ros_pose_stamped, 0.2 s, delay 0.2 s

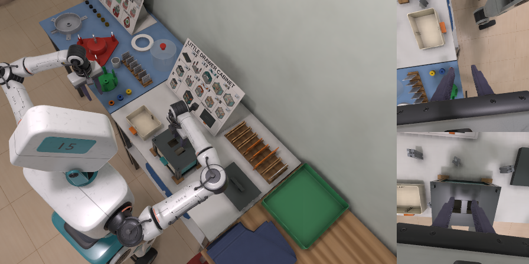R 465 -65 163, 0 0 -100, -25 -97 0, 44. L 349 340 247, 0 0 -100, -98 18 0, 44. Base. Camera 30 -464 1402, 37 26 -89, 65 -76 5
right_pose: {position: {x: 0.4648, y: -0.0655, z: 0.1628}, orientation: {x: -0.992, y: 0.129, z: -0.002, w: 0.000}}
right_gripper: {position: 0.0442}
left_pose: {position: {x: 0.3492, y: 0.3398, z: 0.2469}, orientation: {x: 0.639, y: -0.770, z: 0.001, w: 0.000}}
left_gripper: {position: 0.0441}
base: {forward: 0.0000, left: 0.0000, turn_left: 0.000}

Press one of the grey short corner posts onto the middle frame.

right_pose: {position: {x: 0.5518, y: -0.0591, z: 0.1410}, orientation: {x: -0.966, y: 0.258, z: -0.001, w: 0.000}}
left_pose: {position: {x: 0.3495, y: 0.3399, z: 0.2467}, orientation: {x: 0.639, y: -0.769, z: 0.000, w: 0.000}}
